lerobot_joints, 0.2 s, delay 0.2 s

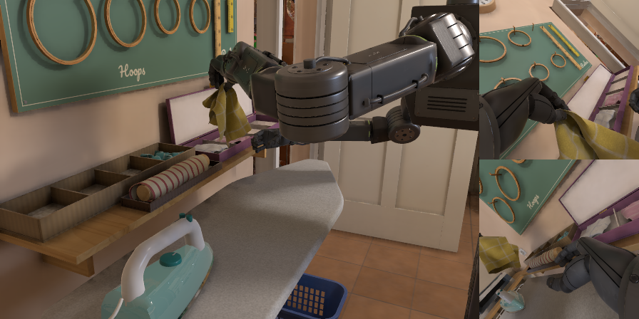R joints 20 27 -29 82 119 -40 -1, 533 -57 1040, -16 98 -9, 99 16 0, 30, tips 13 18 104, 17 60 105, 4 61 105, -10 61 102, -23 63 91. L joints 56 71 -58 124 55 -19 26, 527 155 1233, 50 -44 -74, -56 49 -67, 0, tips 10 -33 105, 19 -39 105, 2 -42 106, -11 -39 102, -23 -40 92. Torso joints 869. Base. Camera -9 1013 1366, 48 -82 -30, -86 -50 0
{"right_j1.pos": 19.8, "right_j2.pos": 27.4, "right_j3.pos": -29.3, "right_j4.pos": 82.4, "right_j5.pos": 118.8, "right_j6.pos": -40.4, "right_j7.pos": -1.0, "right_grip.pos": 37, "right_thumb_x.pos": 12.7, "right_thumb_y.pos": 18.4, "right_thumb_z.pos": 104.4, "right_index_x.pos": 17.4, "right_index_y.pos": 60.4, "right_index_z.pos": 105.2, "right_middle_x.pos": 3.7, "right_middle_y.pos": 60.8, "right_middle_z.pos": 105.1, "right_ring_x.pos": -10.1, "right_ring_y.pos": 61.1, "right_ring_z.pos": 102.1, "right_little_x.pos": -23.5, "right_little_y.pos": 62.8, "right_little_z.pos": 91.4, "left_j1.pos": 56.5, "left_j2.pos": 70.8, "left_j3.pos": -57.8, "left_j4.pos": 124.0, "left_j5.pos": 55.3, "left_j6.pos": -18.8, "left_j7.pos": 26.4, "left_grip.pos": 0, "left_thumb_x.pos": 9.5, "left_thumb_y.pos": -32.8, "left_thumb_z.pos": 105.0, "left_index_x.pos": 19.4, "left_index_y.pos": -39.2, "left_index_z.pos": 104.5, "left_middle_x.pos": 2.3, "left_middle_y.pos": -42.5, "left_middle_z.pos": 106.1, "left_ring_x.pos": -10.8, "left_ring_y.pos": -38.7, "left_ring_z.pos": 102.5, "left_little_x.pos": -23.1, "left_little_y.pos": -39.9, "left_little_z.pos": 92.0, "t1.pos": 868.9, "forward.pos": 0.0, "left.pos": 0.0, "turn_left.pos": 0.0}

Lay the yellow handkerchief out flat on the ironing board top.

{"right_j1.pos": 19.2, "right_j2.pos": 24.8, "right_j3.pos": -27.6, "right_j4.pos": 80.5, "right_j5.pos": 122.3, "right_j6.pos": -43.6, "right_j7.pos": -2.4, "right_grip.pos": 37, "right_thumb_x.pos": 12.9, "right_thumb_y.pos": 18.1, "right_thumb_z.pos": 104.5, "right_index_x.pos": 17.4, "right_index_y.pos": 61.1, "right_index_z.pos": 104.9, "right_middle_x.pos": 3.7, "right_middle_y.pos": 60.8, "right_middle_z.pos": 105.3, "right_ring_x.pos": -10.2, "right_ring_y.pos": 61.0, "right_ring_z.pos": 102.2, "right_little_x.pos": -23.4, "right_little_y.pos": 63.5, "right_little_z.pos": 91.4, "left_j1.pos": 63.2, "left_j2.pos": 70.9, "left_j3.pos": -64.3, "left_j4.pos": 122.4, "left_j5.pos": 71.0, "left_j6.pos": -16.1, "left_j7.pos": 12.1, "left_grip.pos": 0, "left_thumb_x.pos": 14.6, "left_thumb_y.pos": -58.2, "left_thumb_z.pos": 94.1, "left_index_x.pos": 15.6, "left_index_y.pos": -27.2, "left_index_z.pos": 98.7, "left_middle_x.pos": 3.9, "left_middle_y.pos": -33.8, "left_middle_z.pos": 101.4, "left_ring_x.pos": -10.8, "left_ring_y.pos": -38.5, "left_ring_z.pos": 102.3, "left_little_x.pos": -23.0, "left_little_y.pos": -40.3, "left_little_z.pos": 92.0, "t1.pos": 868.9, "forward.pos": -0.1, "left.pos": -0.1, "turn_left.pos": 0.0}
